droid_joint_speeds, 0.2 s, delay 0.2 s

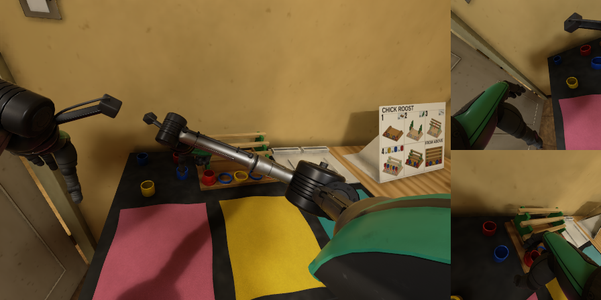R joints 59 43 -51 96 25 -108 106, 576 -301 886, 13 4 -99, 29 -96 0, 60, tips 15 9 124, 23 84 125, 6 84 125, -10 40 66, -21 39 59. L joints 61 2 -40 100 13 -110 43, 538 -14 1006, 0 0 -100, -100 0 0, 96, tips 15 12 123, 21 -106 124, 4 -106 125, -13 -107 122, -28 -104 102. Torso joints 231. Base. Head -38 28. Camera 134 -56 1301, 62 -54 -56, -61 -79 9

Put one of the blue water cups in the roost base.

[0.08, -0.20, -0.09, -0.56, -0.07, 0.40, -0.19, 0.38, 0.000, 0.000, 0.000, 0.000, 0.000, 0.000, 0.000, 0.000, 0.000, 0.000, 0.000, 0.000, 0.000, 0.000, 0.000, 0.00, 0.01, 0.00, 0.01, 0.00, 0.00, 0.00, 0.00, 0.000, 0.000, 0.000, 0.000, 0.000, 0.000, 0.000, 0.000, 0.000, 0.000, 0.000, 0.000, 0.000, 0.000, 0.000, 0.000, 0.000, 0.000, 0.00, 0.00, 0.00]
